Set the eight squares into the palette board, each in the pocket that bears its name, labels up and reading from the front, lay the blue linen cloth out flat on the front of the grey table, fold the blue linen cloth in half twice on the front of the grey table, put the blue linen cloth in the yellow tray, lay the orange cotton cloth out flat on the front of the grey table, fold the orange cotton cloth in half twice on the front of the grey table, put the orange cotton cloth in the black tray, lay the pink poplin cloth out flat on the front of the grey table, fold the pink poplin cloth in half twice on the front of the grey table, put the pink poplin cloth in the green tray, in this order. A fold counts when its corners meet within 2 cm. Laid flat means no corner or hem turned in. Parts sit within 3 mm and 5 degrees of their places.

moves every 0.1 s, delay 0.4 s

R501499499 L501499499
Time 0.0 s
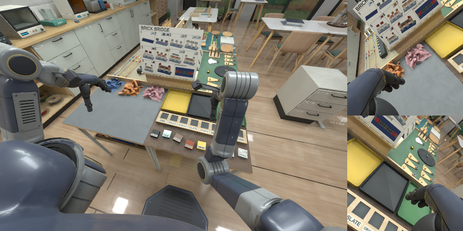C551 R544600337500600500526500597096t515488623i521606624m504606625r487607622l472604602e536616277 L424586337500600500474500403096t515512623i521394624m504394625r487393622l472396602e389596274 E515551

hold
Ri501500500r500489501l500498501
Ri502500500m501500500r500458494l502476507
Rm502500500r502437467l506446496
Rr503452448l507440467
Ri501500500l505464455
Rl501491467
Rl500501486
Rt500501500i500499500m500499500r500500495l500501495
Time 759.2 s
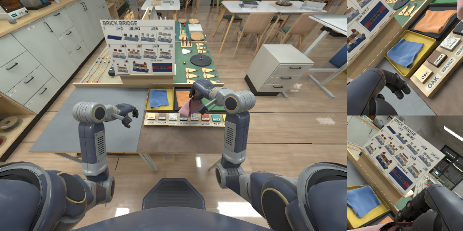C555 R523600348478590539457456579000t514535626i525549625m504550627r490543556l478542551e553628266 L446624329499600500471500404050t515486624i524420626m507420626r490459566l478461559e428630254 E500554

hold
hold
hold
hold
hold
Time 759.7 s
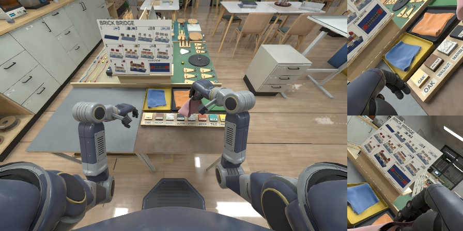C555 R523601349479590539458456579000t514535626i525549625m504550627r490543556l478542551e555629267 L445625330500600500470500405050t515486624i524420626m507420626r490459566l478461559e430631255 E500554

hold
hold
hold
hold
hold
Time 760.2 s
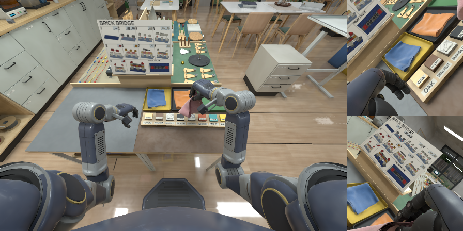C555 R523601349479590539458456579000t514535626i525549625m504550627r490543556l478542551e555629267 L446625330500600500470500405050t515486624i524420626m507420626r490459566l478461559e429631255 E500554

hold
hold
hold
hold
hold
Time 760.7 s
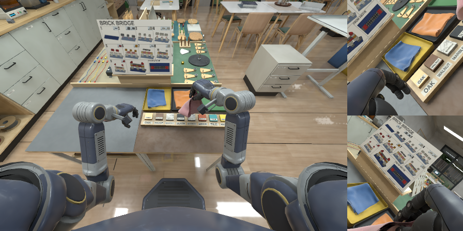C555 R523601349479590539458456579000t514535626i525549625m504550627r490543556l478542551e555629267 L446625330500600500470500405050t515486624i524420626m507420626r490459566l478461559e429631255 E500554

hold
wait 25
R504500503
R508500509
R511501515
R514501519
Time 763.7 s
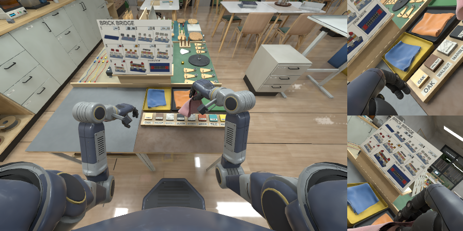C555 R523601349479590539458456579000t514535626i525549625m504550627r490543556l478542551e555629267 L446625330500600500470500405050t515486624i524420626m507420626r490459566l478461559e429631255 E500554

R518501522
R520501523
R521502524
R520501524
R519502524
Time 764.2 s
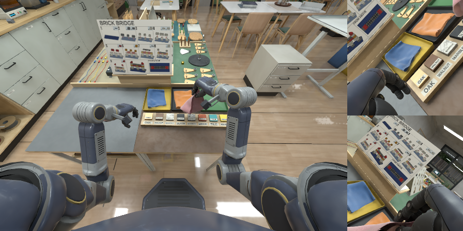C555 R528602356479590538458456579000t514535626i525549625m504550627r490543556l478542551e556628270 L446625330500600500470500405050t515486624i524420626m507420626r490459566l478461559e429631255 E500554

R519502524
R519502524
R519503524500500499500
R518502525
R518501525
